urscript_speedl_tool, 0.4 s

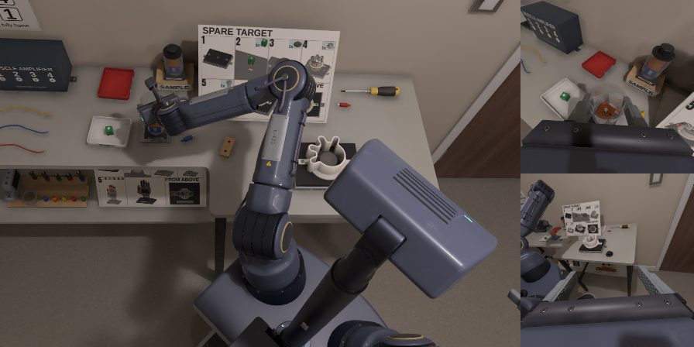R 651 894 250, -34 46 82, 94 11 33, 110. L -222 1096 822, -41 63 66, 85 0 52, 57. Base. Camera 1236, 8 87 48, 100 -9 0

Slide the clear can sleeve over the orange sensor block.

speedl(in_tool([0.000, 0.001, -0.001, 0.00, 0.00, 0.00]), a=5) # right
rq_move(0) # right
speedl(in_tool([-0.024, -0.002, 0.022, 0.00, 0.00, 0.00]), a=5) # left
rq_move(147) # left
set_base([0.000, 0.000, 0.000])
